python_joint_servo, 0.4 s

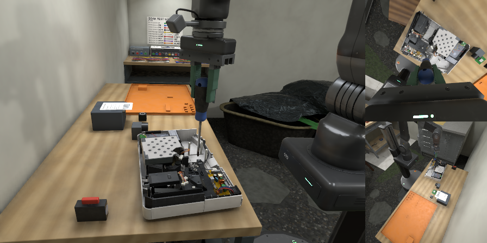R joints -15 21 90 0 69 -30, 487 49 234, -1 0 -100, 71 -71 0, 32. Torso joints 490. Camera 566 523 379, -7 -91 -41, -100 6 5
arm.servo_j([-0.268, 0.374, 1.579, -0.002, 1.196, -0.515])
arm.gripper.move(0.032)
torso.move(0.490)

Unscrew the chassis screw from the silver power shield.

arm.servo_j([-0.236, 0.377, 1.537, -0.003, 1.238, -0.061])
arm.gripper.move(0.023)
